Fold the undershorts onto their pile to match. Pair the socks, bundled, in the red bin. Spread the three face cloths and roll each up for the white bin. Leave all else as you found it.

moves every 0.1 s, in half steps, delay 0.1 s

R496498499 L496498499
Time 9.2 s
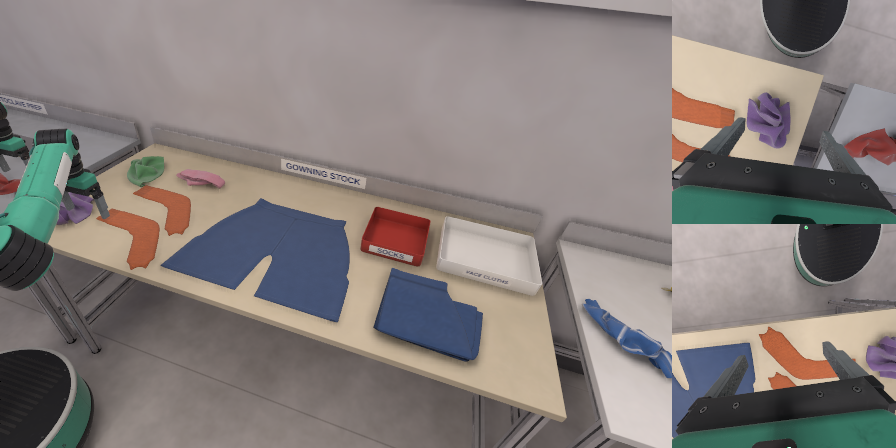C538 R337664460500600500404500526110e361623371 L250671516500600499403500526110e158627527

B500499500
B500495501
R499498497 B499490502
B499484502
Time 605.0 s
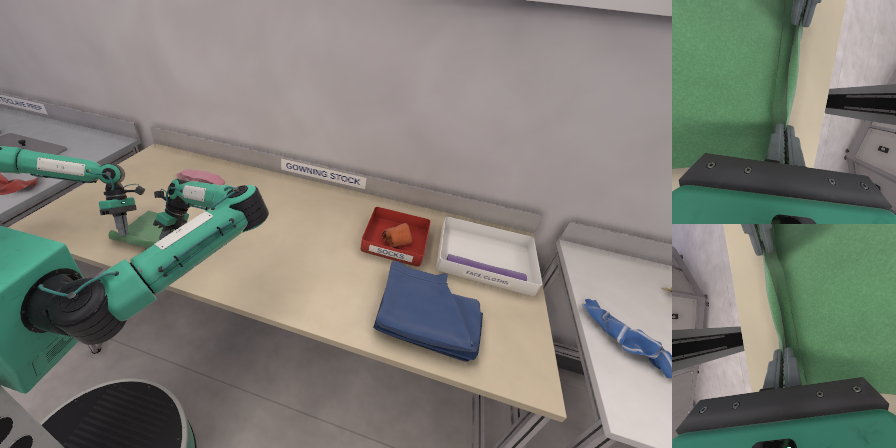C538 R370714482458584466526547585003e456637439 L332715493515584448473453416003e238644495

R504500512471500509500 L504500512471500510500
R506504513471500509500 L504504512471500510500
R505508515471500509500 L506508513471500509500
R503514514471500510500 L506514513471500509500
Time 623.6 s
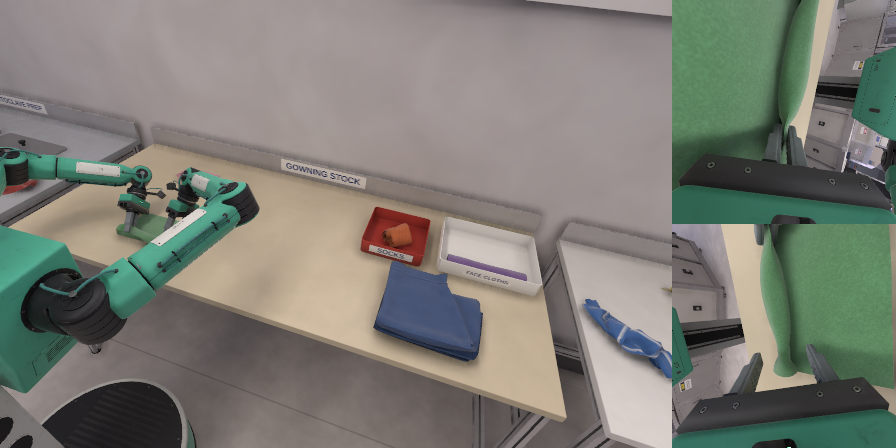C538 R375711492463581455525555580064e449639445 L332719500498560420482421441008e257653500

R502488505527500491500e510470485
R502492505528500493500e510472485
R500494504528500493500e507474486
R501494503527500491500
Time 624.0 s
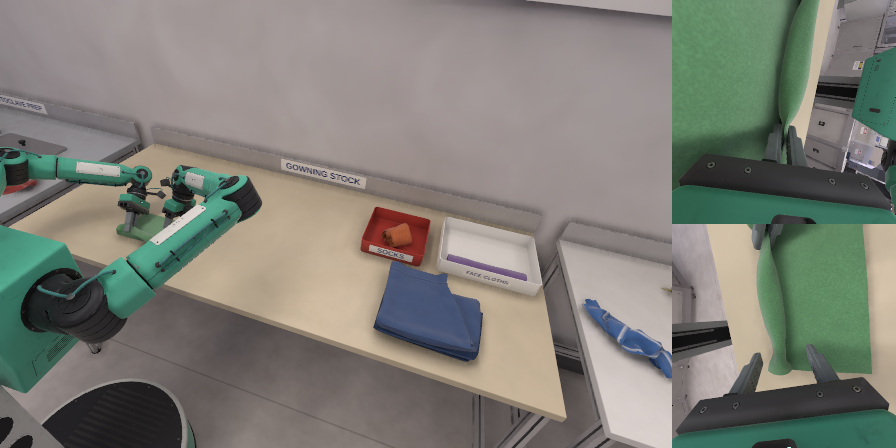C538 R376709493468591473528536589064e451631441 L332719500498560420482421441008e257653500

R501494503527500491497
R500494504527500491500
R501496503526500493500
R501496503526500493500
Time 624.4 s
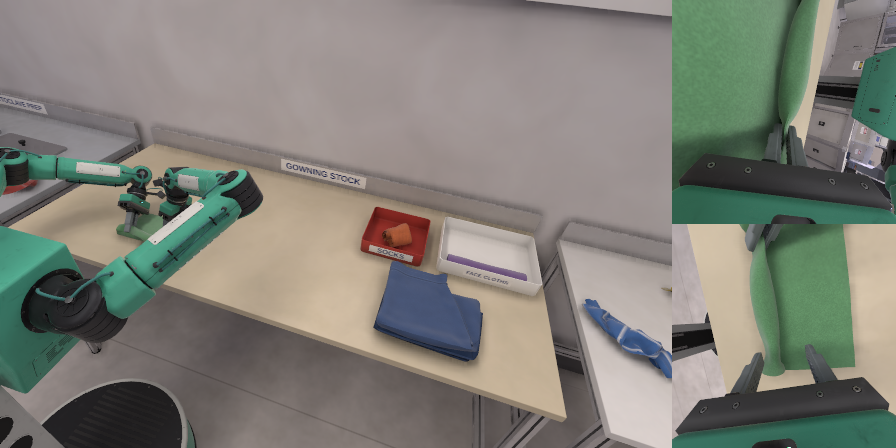C538 R376708494475596492529516594061e453625437 L332719500498560420482421441008e257654500

R501496503529500491500
R500496500529500491500
R497500486529500491503
R490506464529502490500e490458486
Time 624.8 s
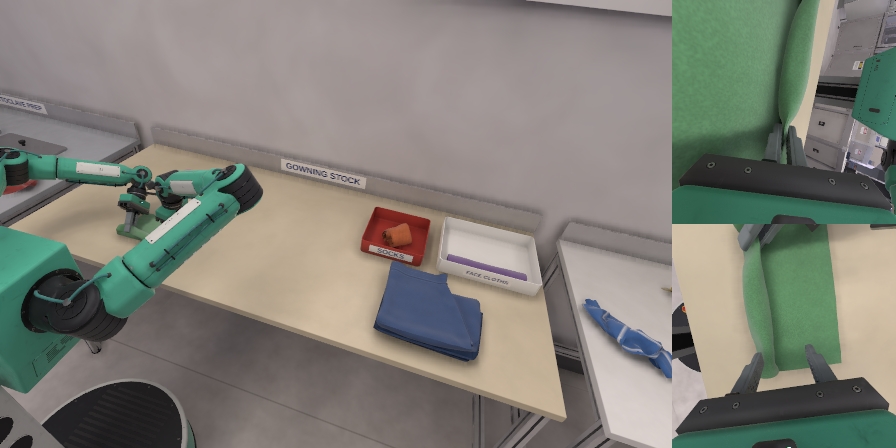C538 R376708495480597512530495595062e454619434 L332719500498560420482421441008e257654500

R487508459524500492500e487460489
R492504476
hold
hold
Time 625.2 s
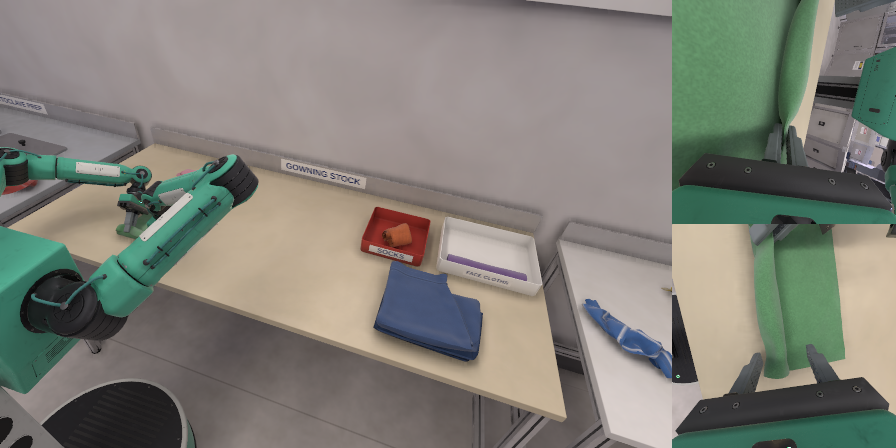C538 R375709489485596525529480594064e452612431 L331719500498560420482421441008e257654500

hold
hold
hold
R499498497
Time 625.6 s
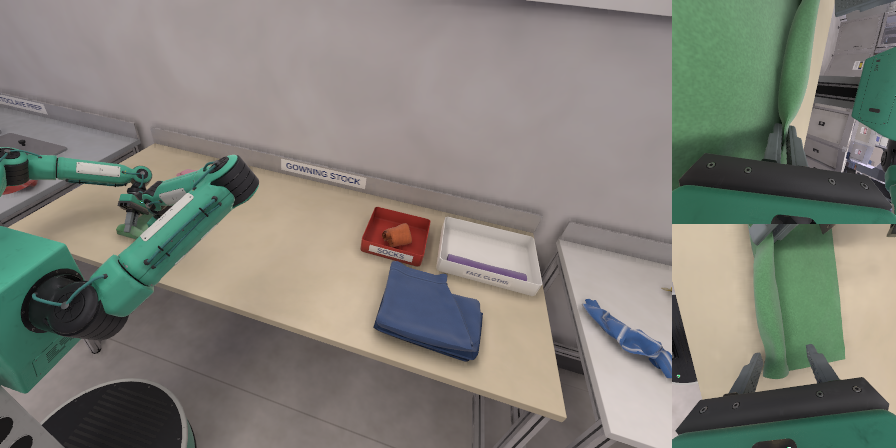C538 R375709489485596524529481594064e452612431 L332719500498560420482421441008e257654500

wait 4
R499498497
hold
hold
R498512489515502495493e500508504
R494524481526502493491e503518510
R494530483519500494500e503526514
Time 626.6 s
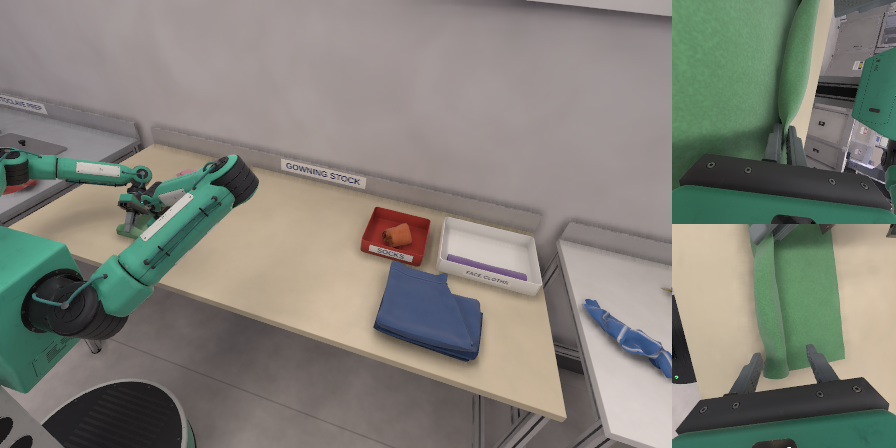C538 R375710488486595528529477593058e452612431 L332719500498560420482421441008e257654500

R496532492e503526516
R501532498e499524515
R500526500500500500485e498518512
R499514497
